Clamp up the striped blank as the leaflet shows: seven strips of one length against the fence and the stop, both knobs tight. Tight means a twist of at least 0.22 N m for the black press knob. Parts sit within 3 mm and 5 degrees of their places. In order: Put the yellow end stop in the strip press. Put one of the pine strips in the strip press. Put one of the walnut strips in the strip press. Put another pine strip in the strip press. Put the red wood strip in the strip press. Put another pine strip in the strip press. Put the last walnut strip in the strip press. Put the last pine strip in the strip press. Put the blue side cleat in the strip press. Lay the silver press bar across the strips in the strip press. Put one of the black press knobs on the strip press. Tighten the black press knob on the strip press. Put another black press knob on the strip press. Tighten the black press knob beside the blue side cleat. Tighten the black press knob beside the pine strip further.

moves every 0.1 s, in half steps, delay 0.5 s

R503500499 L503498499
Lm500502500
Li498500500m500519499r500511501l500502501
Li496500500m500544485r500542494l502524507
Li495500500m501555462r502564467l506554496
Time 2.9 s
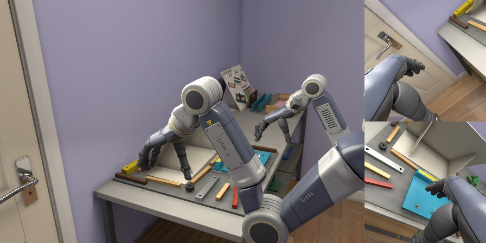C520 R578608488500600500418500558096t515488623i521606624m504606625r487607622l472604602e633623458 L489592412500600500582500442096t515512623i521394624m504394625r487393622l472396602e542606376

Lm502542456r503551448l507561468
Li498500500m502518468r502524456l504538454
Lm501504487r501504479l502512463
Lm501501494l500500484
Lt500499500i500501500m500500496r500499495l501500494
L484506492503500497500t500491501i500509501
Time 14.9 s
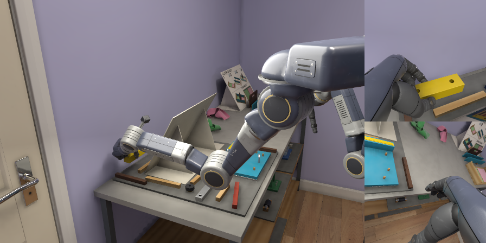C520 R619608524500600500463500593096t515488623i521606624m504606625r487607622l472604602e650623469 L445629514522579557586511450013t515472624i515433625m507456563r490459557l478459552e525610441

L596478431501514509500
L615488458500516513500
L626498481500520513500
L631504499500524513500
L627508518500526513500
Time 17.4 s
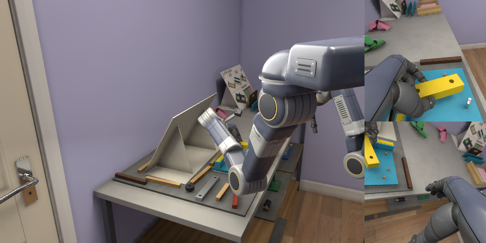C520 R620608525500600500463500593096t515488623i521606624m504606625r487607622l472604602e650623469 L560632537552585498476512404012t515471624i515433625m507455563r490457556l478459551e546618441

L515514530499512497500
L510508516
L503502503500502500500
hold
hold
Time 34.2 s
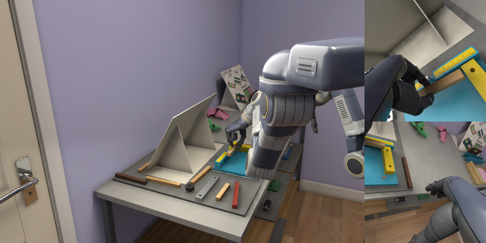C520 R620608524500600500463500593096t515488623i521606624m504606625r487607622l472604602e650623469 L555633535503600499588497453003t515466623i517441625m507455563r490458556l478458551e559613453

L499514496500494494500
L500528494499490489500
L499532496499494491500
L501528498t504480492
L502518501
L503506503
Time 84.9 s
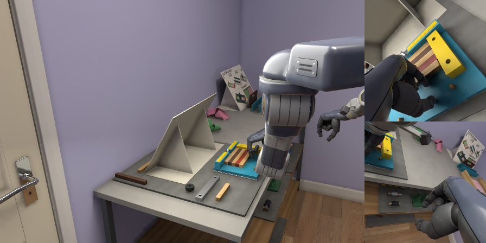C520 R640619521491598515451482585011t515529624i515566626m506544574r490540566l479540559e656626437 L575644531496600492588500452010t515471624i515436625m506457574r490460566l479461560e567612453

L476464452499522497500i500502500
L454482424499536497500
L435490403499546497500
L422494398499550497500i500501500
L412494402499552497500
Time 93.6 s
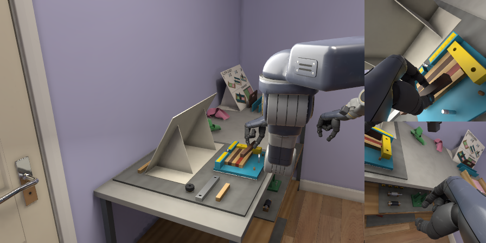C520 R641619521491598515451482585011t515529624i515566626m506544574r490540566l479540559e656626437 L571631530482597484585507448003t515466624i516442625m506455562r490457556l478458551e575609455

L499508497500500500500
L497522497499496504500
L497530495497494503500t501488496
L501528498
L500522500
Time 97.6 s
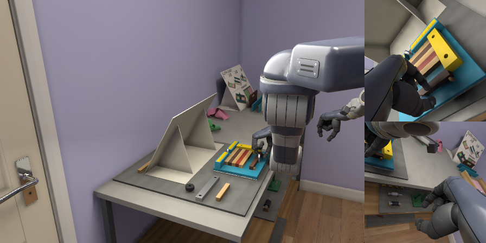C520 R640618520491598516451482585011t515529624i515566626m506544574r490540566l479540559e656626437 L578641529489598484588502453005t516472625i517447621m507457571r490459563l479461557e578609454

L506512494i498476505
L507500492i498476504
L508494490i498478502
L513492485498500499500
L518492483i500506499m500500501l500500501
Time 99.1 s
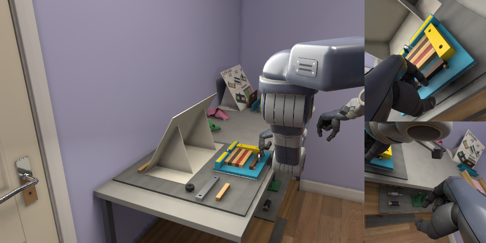C520 R640619521491598515451482585011t515529624i515566626m506544574r490540566l479540559e656626437 L585639525490598482588500452012t515472625i515434625m507457573r490460566l479461559e580609453

L491512503500500500500
L484504505
L480500508
L480498510
L480498510
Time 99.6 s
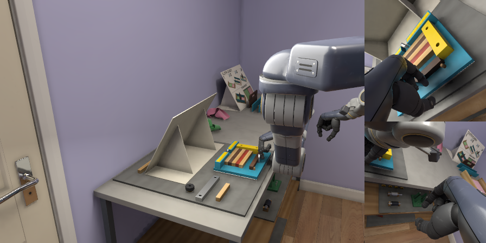C520 R640619521491598515451482585011t515529624i515566626m506544574r490540566l479540559e656626437 L585643525490598482588500453011t515472625i515434625m507457574r490460566l479461559e580609452

L480498510
L485500508
L491500503
hold
hold
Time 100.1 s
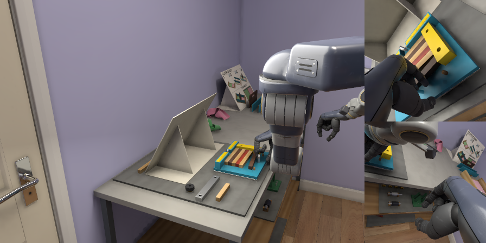C520 R640619521491598515451482585011t515529624i515566626m506544574r490540566l479540559e656626437 L581643527490598482588500453011t515472625i515435625m507457574r490460566l479461559e578609453

Li500496501
L501498496t500501500i499494501
L508496494i499493501
L509476492i499493501
L506440494i500497500
L491432489503500499500i500501500
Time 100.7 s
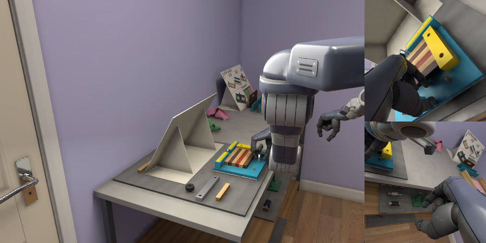C520 R640619521491598515451482585011t515529624i515566626m506544574r490540566l479540559e656626437 L578643529490598482588500452010t515472625i515438625m507457574r490460566l479461559e577609454

L470456477508502496500
L440480459513504494500i500502500
L411488443518504489500
L397490437523504489500
L395490436523506489500
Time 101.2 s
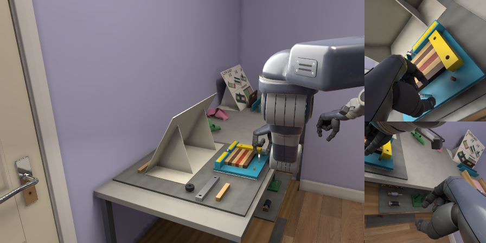C520 R640619521491598515451482585011t515529624i515566626m506544574r490540566l479540559e656626437 L580635528490598482588500453014t515473625i515431626m507457574r490460566l479461559e578608455

L393492435523506487500
L389494434523504487500
L388496436521504486500
L388496438521504486500
L387500442521504486500
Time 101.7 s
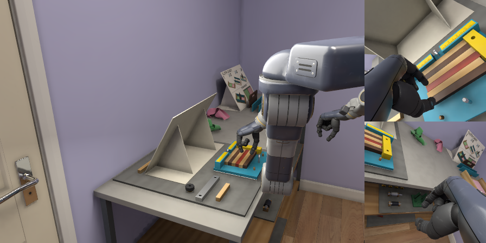C520 R640619521491598515451482585011t515529624i515566626m506544574r490540566l479540559e656626437 L559630516499600499586501449013t515473625i515433626m507457574r490460566l479461559e568619441

L383504447520504485500
L381504452520504485500
L379502458518504485500
L376502468513502485500
L375506478511502485500
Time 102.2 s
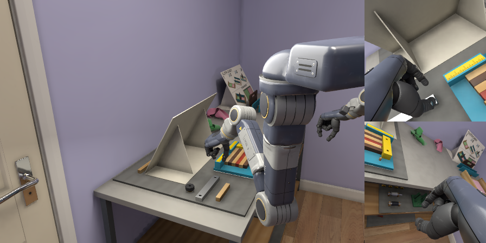C520 R640619521491598515451482585011t515529624i515566626m506544574r490540566l479540559e656626437 L528629500513597519583500445013t515473625i515433626m507457574r490460566l479461559e560626416

L377508491509502484500
L377508502506502483500
L379510517501500485500
L384512533498498487500
L396512554492496491500
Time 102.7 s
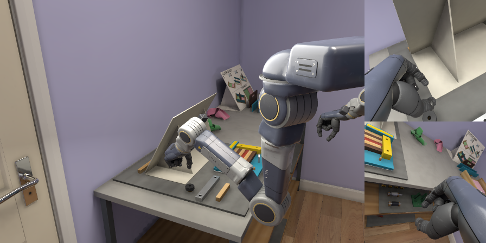C520 R640619521491598515451482585011t515529624i515566626m506544574r490540566l479540559e656626437 L495630490528590533581496442013t515473625i515433626m507457574r490460566l479461559e557626420

L412510574485494499500
L442510588482490509500
L473512590482488517500
L498516582482488522500
L513522563487490521500
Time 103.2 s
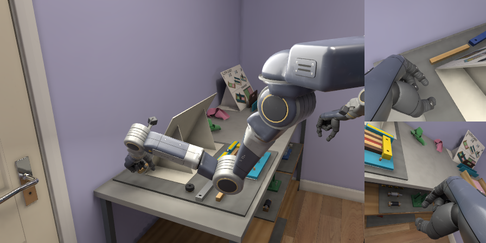C520 R640618521491598515451482585011t515529624i515566626m506544574r490540566l479540559e656626437 L461633495543583536579485441013t515473625i515433626m507457574r490460566l479461559e532614441

L516522541493492515500
L511512518498496508500
hold
L503498499
hold
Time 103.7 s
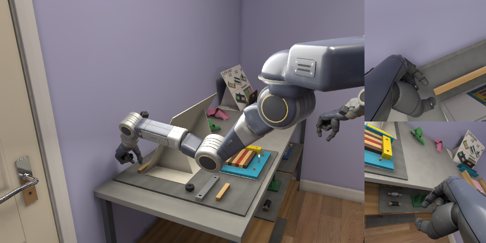C520 R640619521491598515451482585011t515529624i515566626m506544574r490540566l479540559e656626437 L449637516532591526585484450013t515473625i515433626m507457574r490460566l479461559e521601451

hold
hold
L504498499
hold
hold
hold
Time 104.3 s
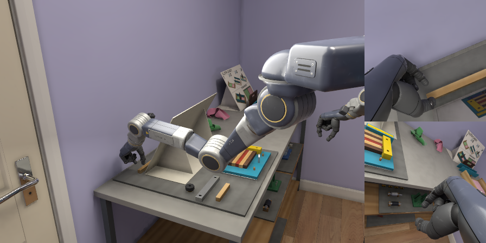C520 R640618521491598515451482585011t515529624i515566626m506544574r490540566l479540559e656626437 L451640520527593525587488453013t515473625i515433626m507457574r490460566l479461559e524602453

L504516499
L506536500
L506542500
L503534499
L503518499
L503504499
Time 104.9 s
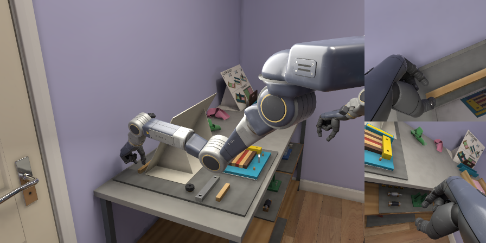C520 R640618521491598515451482585011t515529624i515566626m506544574r490540566l479540559e656626437 L451640520526593525587488453013t515473625i515433626m507457574r490460566l479461559e525602453

hold
hold
Lt500495500i500505500
Lt500494500i500506500
Li500506500
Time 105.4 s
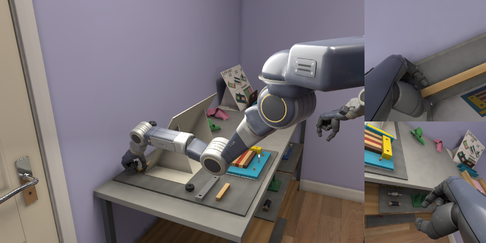C520 R640618521491598515451482585011t515529624i515566626m506544574r490540566l479540559e656626437 L452648521526593525587488453013t515473625i515433626m507457574r490460566l479461559e525604451

Lt500495500i501507500
Lt500497500i501507500
Lt501488496i502513495m500500499r500500499l500500499
Lt503476490i505524489m500500497r500500497l501500498
Lt504466483i506532482l501500497
Lt504467484i506531484m500500497r500500497
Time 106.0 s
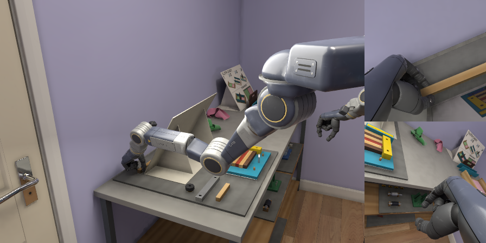C520 R640619521491598515451482585011t515529624i515566626m506544574r490540566l479540559e656626437 L452648521526593525587488453006t515468625i515438626m507457574r490460566l479461559e525604451

Lt504467485m500500497r500500497l501500497
Li506532483m500500497r500500497
Lm500500497r500500497l500500498
Lm500500497r500500497l500500498
hold
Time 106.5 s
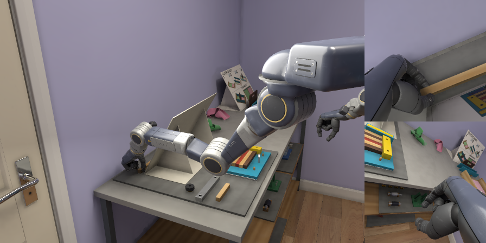C520 R640619521491598515451482585011t515529624i515566626m506544574r490540566l479540559e656626437 L452648521526593525587488453002t515466624i516441625m507457572r490460563l479461557e525604451

Lm500500497r500499498l500499498
L501498496
L499484491500498500500
L494468485499494502500t504470487i505529486m500499498r499499499l500499499
L490458472499492502500t503478492i503521491r499499498e508502502
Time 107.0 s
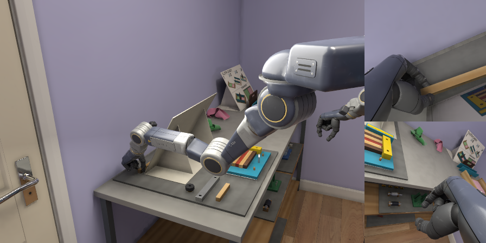C520 R640618521491598515451482585011t515529624i515566626m506544574r490540566l479540559e656626437 L452648521526593525587488453002t515466624i516441625m507456567r491460559l479461553e525604451

L485460455499490504500t503485495i502515495m500499498l500499499
L480462441500486506500r500499499l500499499
L474462424500482506500t503481493i504519493r500498499
L473464403498478508500t502483494i503518493
L474466386497476509500t502480493i503522491r500499500
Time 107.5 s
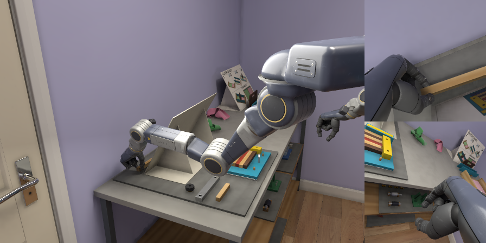C520 R640619521491598515451482585011t515529624i515566626m506544574r490540566l479540559e656626437 L451644518525594525589488455002t515466624i516441625m507456564r490459557l479460552e526604451

L488472376497478509500t502477491i502525489
L508476374495482509500t503474489i505527487
L539480387494492506500t503471487i505530485
L573486406495504503500t505468485i504533482
L600494432496512501500
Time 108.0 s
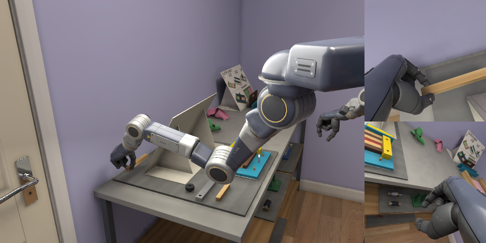C520 R640618521491598515451482585011t515529624i515566626m506544574r490540566l479540559e656626437 L443634497514595527596494471003t516465624i517440626m507455562r490457555l478458550e528609447

L619498457496518499500t506468485i506532483
L631502480497520495500
L635506498497522495500
L632506514499520496500
L629504524500518494500
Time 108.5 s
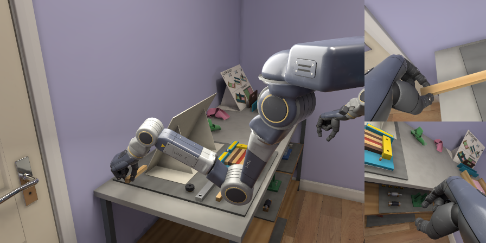C520 R640618521491598515451482585011t515529624i515566626m506544574r490540566l479540559e656626437 L453629467505597525598500479002t514465624i516441626m507455562r490457556l478458550e538619435

L627504536502516492500
L626504546504512495500
L625504556506510496500
L620504563506508496500
L614506563506506496500
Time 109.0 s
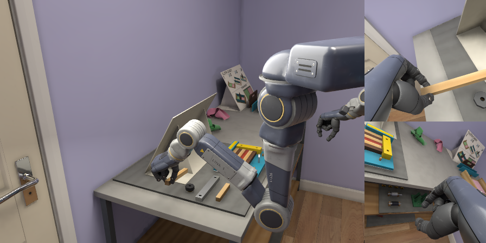C520 R640619521491598515451482585011t515529624i515566626m506544574r490540566l479540559e656626437 L488630465511597521593498463002t515465624i516441626m507455562r490457556l478458550e558626415

L609506565508504496500
L608506567509502497500
L608506567509500497500
L608506567508500496500
L600508567508500496500
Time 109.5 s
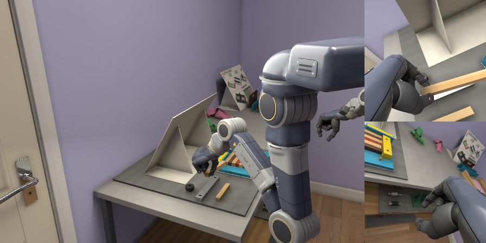C520 R640619521491598515451482585011t515529624i515566626m506544574r490540566l479540559e656626438 L522631479516596523589496454002t515465624i516441626m507455562r490457556l478458550e565625396

L577512555508498496500
L550514540505498497500
L525510521t507469485
L507502504503500499500t507471487i506529485
Lt506475490i505526488
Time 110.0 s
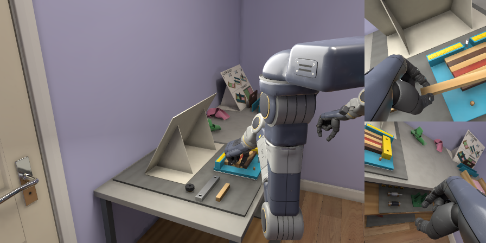C520 R640619521491598515451482585011t515529624i515566626m506544574r490540566l479540559e656626437 L553633498519593530588497453002t515465624i516441626m507455562r490457556l478458550e559626402

Lt503483494i503519493r500500499
Lt500486495i502515494
hold
L499500497i503516494
L497500497
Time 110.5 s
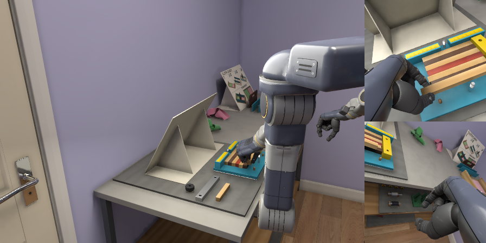C520 R640619521491598515451482585011t515529624i515566626m506544574r490540566l479540559e656626437 L562635506520592534589498454002t517465624i516441625m507455562r490457556l478458550e558627410

L497500497
hold
hold
L502504501501510504500
L504510501501518509500t499485495r499500501
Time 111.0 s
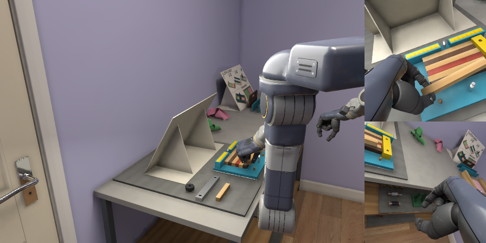C520 R640619521491598515451482585011t515529624i515566626m506544574r490540566l479540559e656626437 L562635506520592534589497454003t518466624i516441625m507455562r490457555l478458550e558627410

L503516499502514507500
L501522498
L501528498
L500528500
L498520499
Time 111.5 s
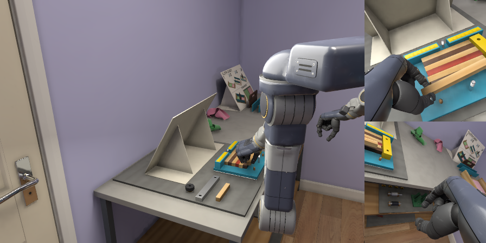C520 R640619521491598515451482585011t515529624i515566626m506544574r490540566l479540559e656626437 L562636506519593533586500450003t518466624i516441625m507455562r490457555l478458550e558627409

L494508500
hold
Lt500482494i503519492
L498502499t501479492i504523490
Lt501475490i504525488
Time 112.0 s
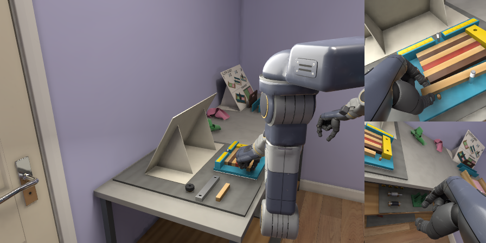C520 R640619521491598515451482585011t515529624i515566626m506544574r490540566l479540559e656626437 L562643506519593532584502446003t516466624i516441626m507455562r489457556l478458550e558626404

Lt502471487i506529485
L499502497500494500500t502468485i506532483
L498500499500490500500
L498500499500490500500
L498500499500492500500i506532483
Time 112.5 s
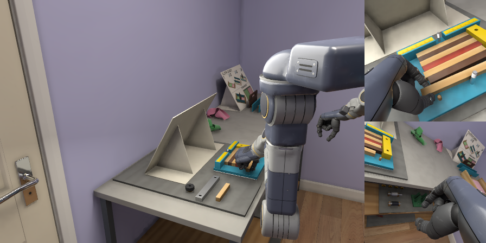C520 R640619521491598515451482585011t515529624i515566626m506544574r490540566l479540559e656626437 L561643507519593533584502446003t516466624i516441625m507455562r489457556l478458550e558626404

Lt502471488i505529486
Lt503469485i506532483
Lt503468485
hold
Lt502475490i505525489
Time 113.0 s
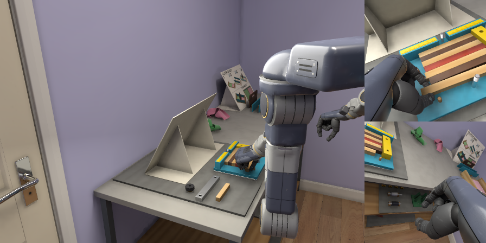C520 R640619521491598515451482585011t515529624i515566626m506544574r490540566l479540559e656626437 L561644507517592534588502452002t516465624i517441625m507455562r489457556l478458550e558626405

Lt501491497i502509497
L501502498t500501500i500499500
Lt500502500i500498500
Lt500503500i499497500
Lt500504500i500496500
Lt499505500i499496500m500501505r500502503l501502502
Lt499505501m500501504r501503504l500502505
L501500498t499505501m499501507r500502506l500501504
Lt499505501l500501506
L501500498t498504501r500500502
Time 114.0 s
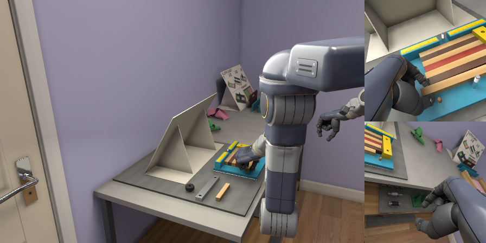C520 R640619521491598515451482585011t515529624i515566626m506544574r490540566l479540559e656626437 L561644507517593534588502453006t516468624i516439625m507455562r489457556l478458550e558626405

Lt498504501m500500502r500500502l501501504
Lm500500502r500500502l501500502
Lm500500502r500500502
L501500498497500501500t498504500m500500502r500500502
L498498493487500506500m500500502r500500502
